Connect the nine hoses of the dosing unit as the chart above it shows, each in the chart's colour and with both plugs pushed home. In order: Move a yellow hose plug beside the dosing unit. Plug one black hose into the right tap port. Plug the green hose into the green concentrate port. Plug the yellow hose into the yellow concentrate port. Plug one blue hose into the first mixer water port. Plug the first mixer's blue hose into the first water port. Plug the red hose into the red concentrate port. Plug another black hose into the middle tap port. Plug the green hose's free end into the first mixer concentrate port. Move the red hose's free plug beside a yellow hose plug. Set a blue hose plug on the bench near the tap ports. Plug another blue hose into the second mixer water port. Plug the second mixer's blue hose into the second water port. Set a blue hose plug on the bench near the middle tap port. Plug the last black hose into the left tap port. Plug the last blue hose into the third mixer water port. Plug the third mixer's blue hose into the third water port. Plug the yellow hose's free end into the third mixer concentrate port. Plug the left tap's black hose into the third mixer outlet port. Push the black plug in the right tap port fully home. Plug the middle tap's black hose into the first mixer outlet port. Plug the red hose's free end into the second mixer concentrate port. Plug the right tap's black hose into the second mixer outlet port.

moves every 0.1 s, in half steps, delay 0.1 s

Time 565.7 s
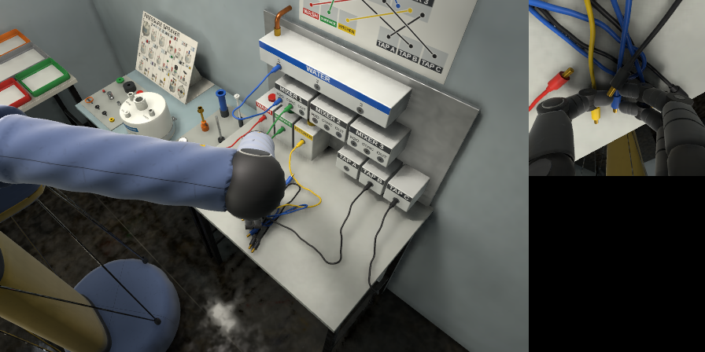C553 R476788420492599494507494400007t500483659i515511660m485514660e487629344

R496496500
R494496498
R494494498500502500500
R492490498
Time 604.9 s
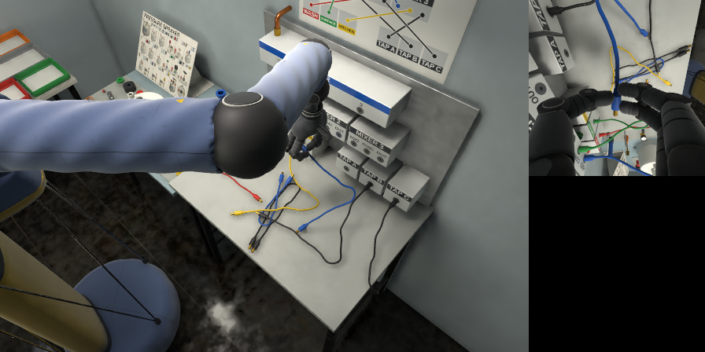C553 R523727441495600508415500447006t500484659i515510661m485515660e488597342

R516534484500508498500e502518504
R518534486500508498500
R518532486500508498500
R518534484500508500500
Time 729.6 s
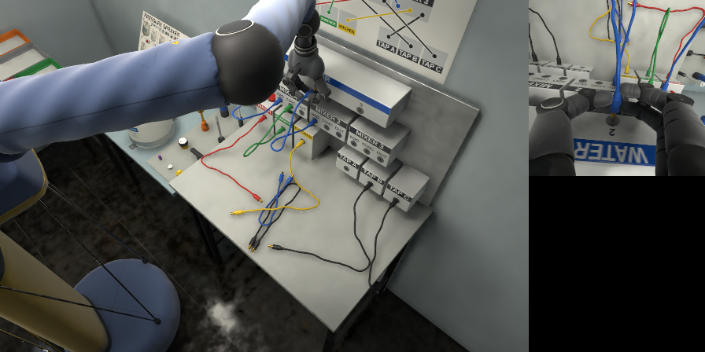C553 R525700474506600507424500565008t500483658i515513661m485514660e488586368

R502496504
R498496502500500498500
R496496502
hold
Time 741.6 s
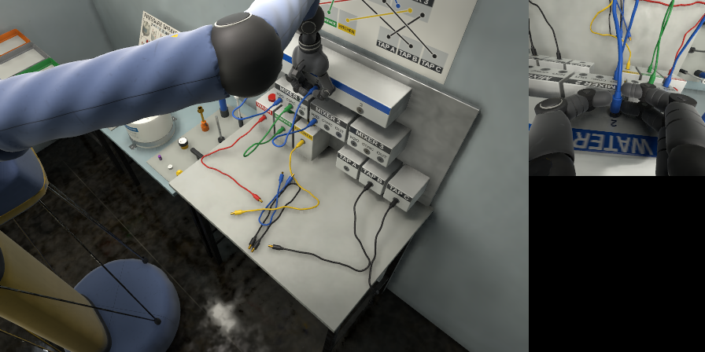C553 R529700477506600507423500564012t500481658i515516660m485517660e488586372

Ri500502500m500502500
hold
Rm500499500
hold
Rt500501500
hold
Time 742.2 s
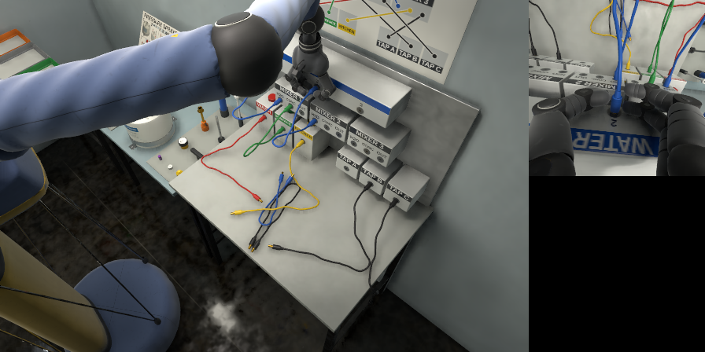C553 R529700477506600507423500564018t500479659i515520660m485519660e488586372

hold
R494496498500506502500
R494496496498510502500
R494498496498510502500
R492498498498510502500
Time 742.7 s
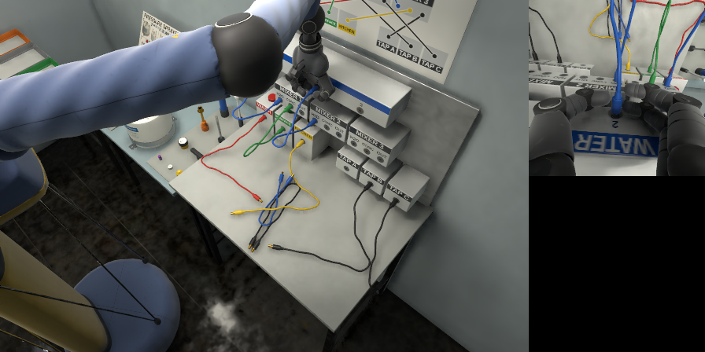C553 R528700476506600506426500567018t500479659i515520660m485519660e488586372

R492496498498512502500
R494496500500510500500
hold
hold
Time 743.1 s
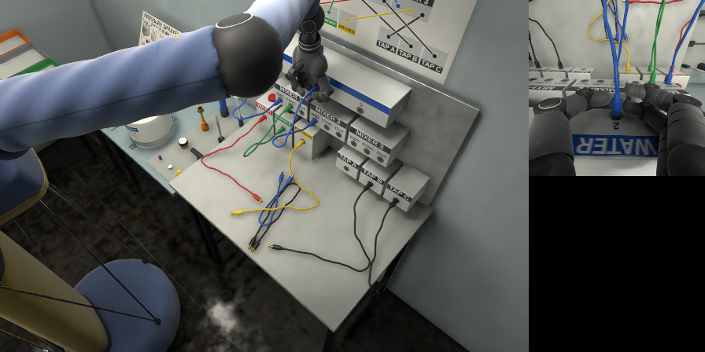C553 R528700476505600505431500573018t500479659i515520660m485519660e488586372

hold
R496496502t500505500i500495500m500495500
R494496502
Rm500495500
Rt500499499i500495500m500501499
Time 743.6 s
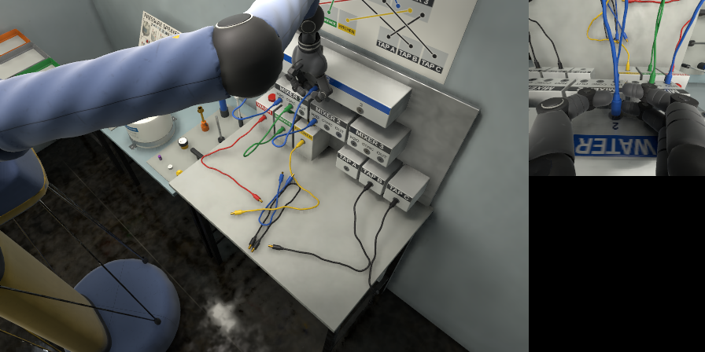C553 R528700476505600505431500573012t500482659i515516660m485517661e488587372

Ri500495500m500501499
Ri500495500
Ri500495500
Ri500495500
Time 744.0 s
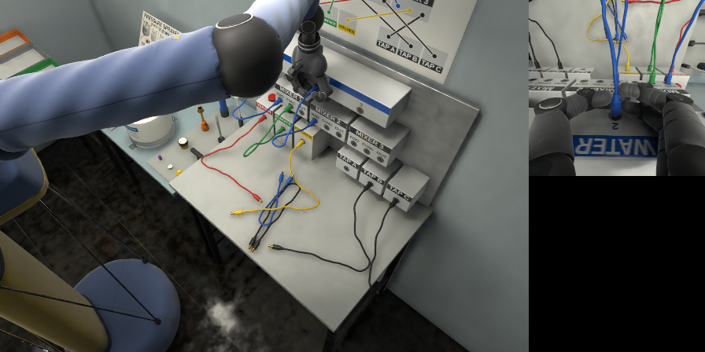C553 R527700476505600505431500573011t500481659i515511660m485518660e488587372

Ri500495500
Ri500494500
Ri500494499
Rt500504499i500498499m500498500
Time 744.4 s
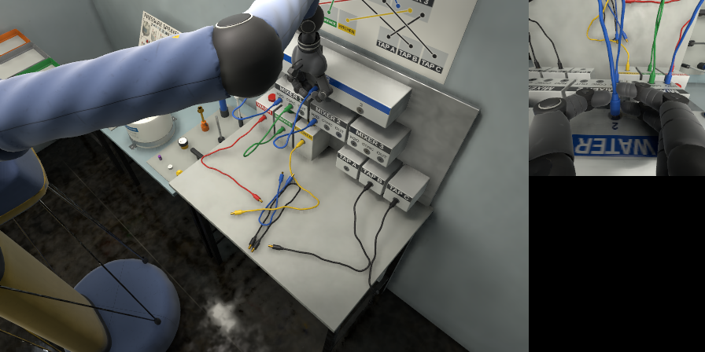C553 R527700476505600505431500573010t500480659i515508661m485518660e488587372

Rt500508496i500495496m500495498
Rt500512494i500492494m500492496
Rt500514493i500489494m500491496
Ri500490494
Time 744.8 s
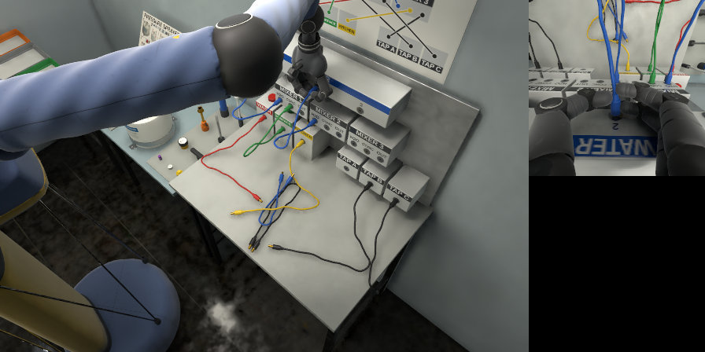C553 R528700476505600505431500573006t500482658i515507660m485515659e488587372

hold
Ri500490494m500491496
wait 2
R498496504
R500496506
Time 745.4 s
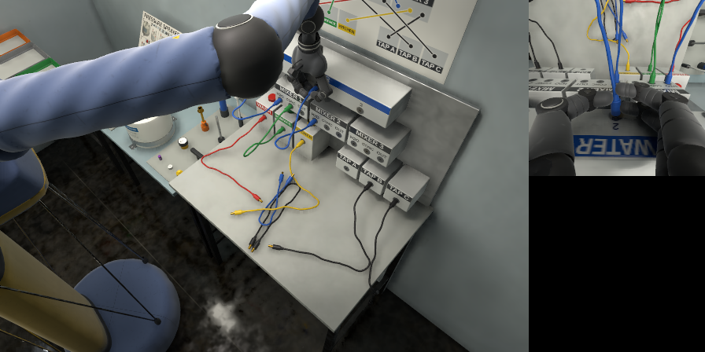C553 R528700476505600505431500573005t500483658i515507660m485515659e488587372

R502496508
R504496508
R504498508
R504498510
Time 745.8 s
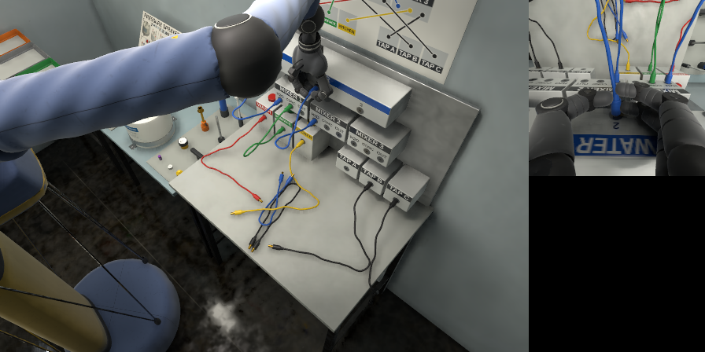C553 R528700476505600505431500573006t500483658i515507660m485515659e488587373

hold
hold
hold
hold
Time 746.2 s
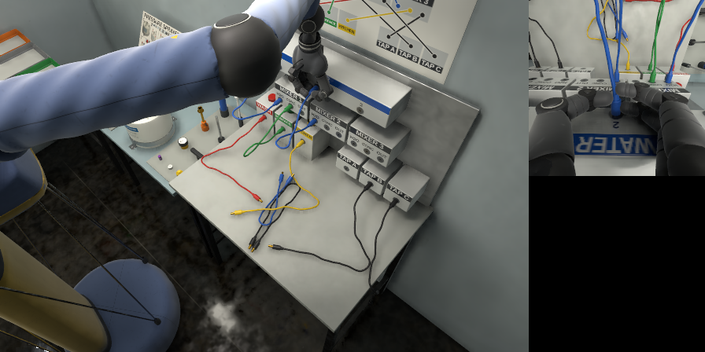C553 R528700477505600505431500573005t500483658i515507660m485515659e488587373

R502496508
hold
R502496508
R502496508
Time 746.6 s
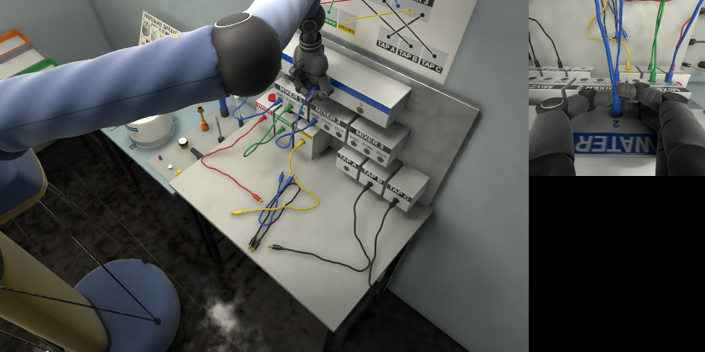C553 R529700477505600505431500573006t500483658i515507660m485515659e488587374

hold
R504498510
hold
hold
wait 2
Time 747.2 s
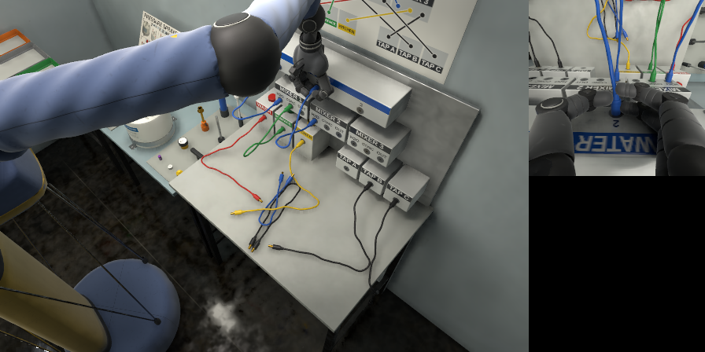C553 R529700477505600505431500573006t500483658i515507660m485515659e488587374

R498498504
R500498504
R500498504
R498496502
R496496502
